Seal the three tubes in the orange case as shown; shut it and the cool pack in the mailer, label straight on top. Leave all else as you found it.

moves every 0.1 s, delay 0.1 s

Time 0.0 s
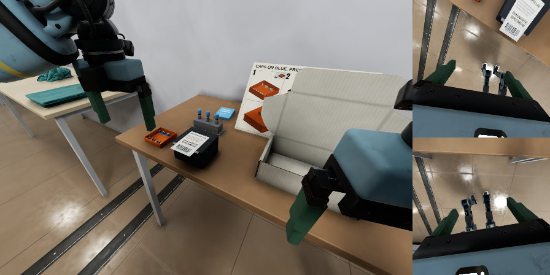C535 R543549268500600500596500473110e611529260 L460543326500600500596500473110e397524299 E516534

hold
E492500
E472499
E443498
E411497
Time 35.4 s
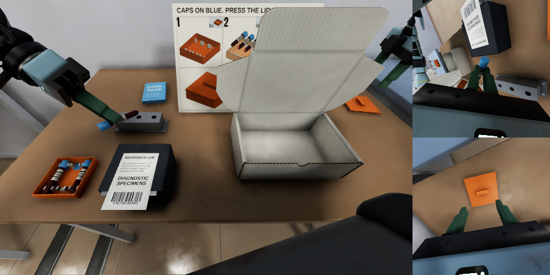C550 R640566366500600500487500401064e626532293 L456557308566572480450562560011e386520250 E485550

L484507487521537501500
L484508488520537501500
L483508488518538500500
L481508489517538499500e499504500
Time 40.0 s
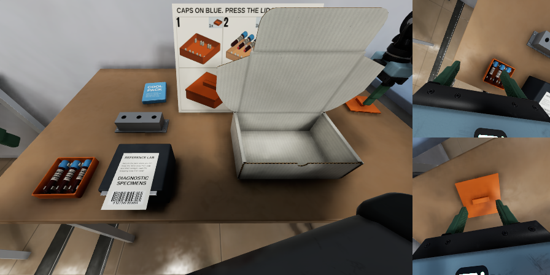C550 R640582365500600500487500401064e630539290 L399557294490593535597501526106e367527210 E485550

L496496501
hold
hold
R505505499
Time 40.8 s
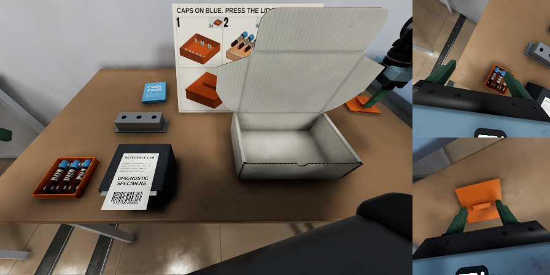C550 R642586364500600500486500401064e631540289 L397555294488591540596500527110e366527208 E485550

hold
hold
R500500500500500500460
R500500500500500500460
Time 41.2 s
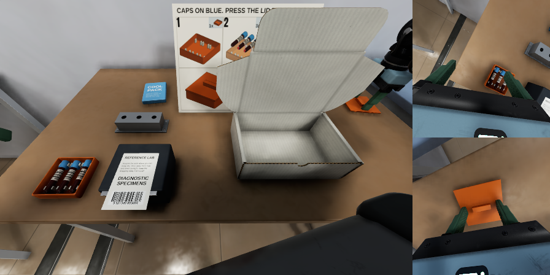C550 R642587365500600500486500401062e631541289 L397555294488591540596500527110e366527208 E485550

R500500500500500500460
R500500500500500500460
R500500500500500500490
R500500500500500500490
R500500500500500500490
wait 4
R500488500
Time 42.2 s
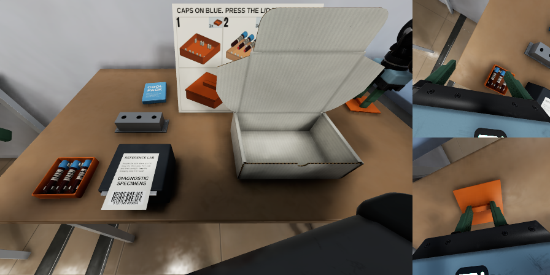C550 R642587365500600500486500401039e631541289 L397555294488591540596500527110e366527208 E485550

R500476499
R498472492501498500500
R497474482502496500500
R495479470503493500500
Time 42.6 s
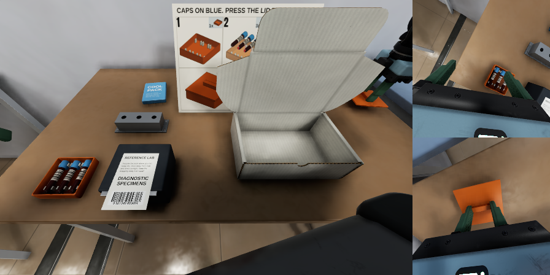C550 R641576361500600502489502401039e635538285 L397556294488591540596500527110e366527208 E485550

R493486460504491501500
R492488453504490501500
R491487449504489501500
R487487448505487501500
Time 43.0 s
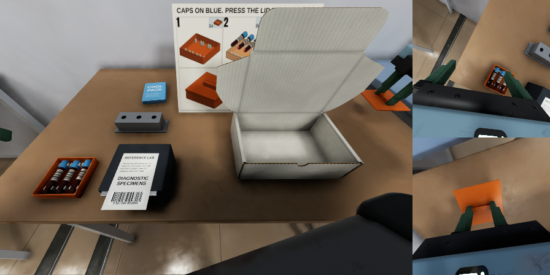C550 R638570344500600508502508400039e647538263 L397555294488591540596500527110e366527208 E485550

R484487450505487501500e516504452
R479488454503487501500e511508461
R473489460502486501500e506507469 L500500500
R467490466502485501500
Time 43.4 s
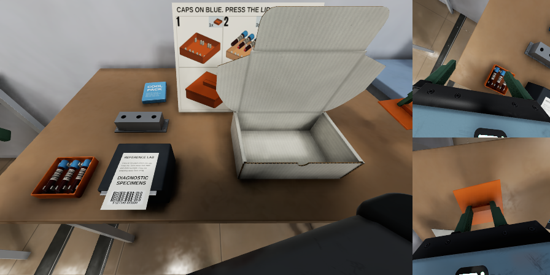C550 R629564321497599516524516404039e652540245 L397555294488591540596500527110e366527208 E485550

R462491471501485501500
R457492477500485500500
R452493483500485500500
R447495489500485500500
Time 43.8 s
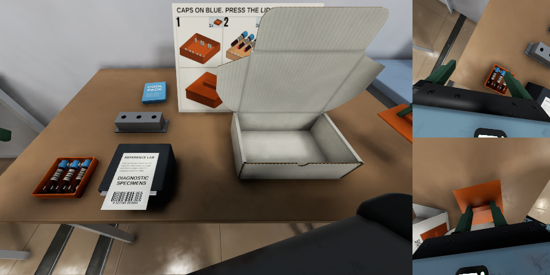C550 R610560310494598516545517413039e652540244 L397555294488591540596500527110e366527208 E485550

R442496493499484500500
R439496495498484500500
R439497495498484500500
R441497494499485499500
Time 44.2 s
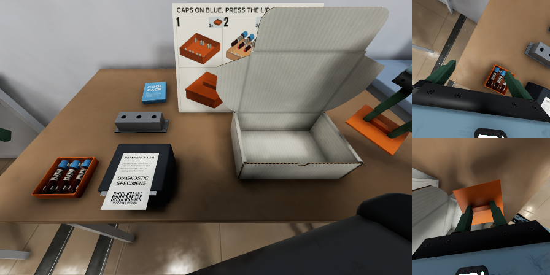C550 R585559307491599513565515426039e648537261 L397555294488591540596500527110e366527208 E485550

R443496494499485499500e476487548
R453496496499488500500
R468497497499492501500
R483499498499495501500
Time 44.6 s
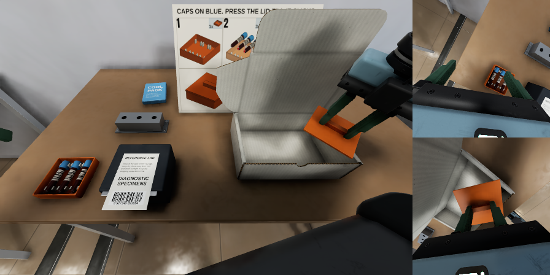C550 R566558305491599510577514437039e638533279 L397556294488591540596500527110e366527208 E485550

hold
hold
R500500500
hold
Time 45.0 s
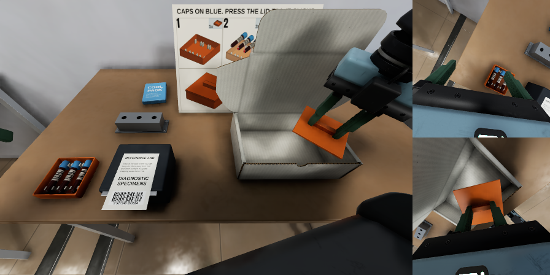C550 R563558305490599509578514439039e637533280 L397556294488591540596500527110e366527208 E485550

B499501502
B497506506
B495513512
B492520518
B490525524
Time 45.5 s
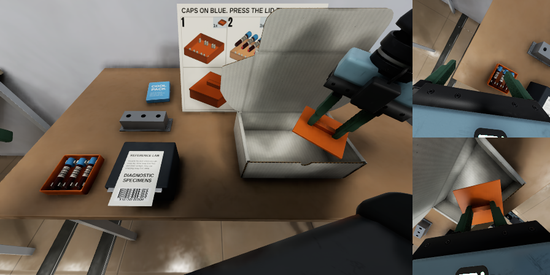C550 R563558305490599509578514439039e635533281 L397556294488591540596501527110e365527205 E485550

B488529527
B487532530
B487533531
B487532531
